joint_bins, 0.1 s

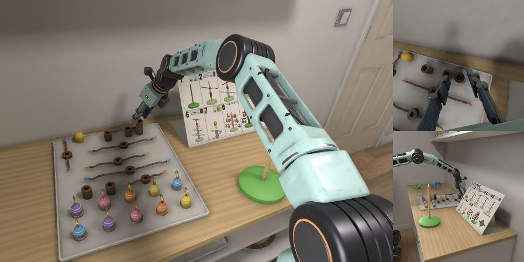R joints 12 69 19 51 3 35 -40, 824 26 851, 46 27 -85, 48 -88 -1, 44. Torso joints 355. Base. Camera -60 279 1424, 72 -41 -57, -45 -89 7

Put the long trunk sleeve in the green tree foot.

127 131 128 126 128 128 128 82 128 128 128 128
